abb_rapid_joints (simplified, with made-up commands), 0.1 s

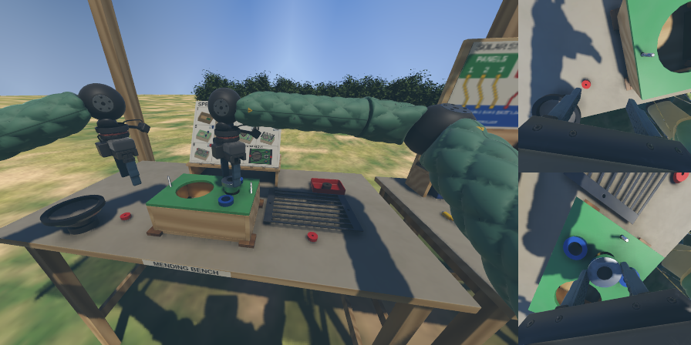R joints 108 18 -86 106 -71 94 -41, 619 128 154, 0 0 -100, -76 -65 0, 56. L joints 109 75 -85 120 106 -107 14, 595 431 163, 1 0 -100, -55 -83 0, 81. Torso joints 455. Camera 153 11 397, 90 6 -42, 7 -100 0
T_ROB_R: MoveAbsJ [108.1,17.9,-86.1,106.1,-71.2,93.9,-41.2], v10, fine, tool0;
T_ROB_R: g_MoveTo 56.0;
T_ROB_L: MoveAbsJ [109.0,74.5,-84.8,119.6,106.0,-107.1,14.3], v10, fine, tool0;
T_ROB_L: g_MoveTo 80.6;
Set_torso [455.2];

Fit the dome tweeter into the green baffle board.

T_ROB_R: MoveAbsJ [108.0,17.8,-86.1,106.0,-71.3,93.9,-41.4], v20, fine, tool0;
T_ROB_R: g_MoveTo 37.6;
T_ROB_L: MoveAbsJ [109.5,79.2,-85.3,118.9,104.5,-108.7,11.3], v300, fine, tool0;
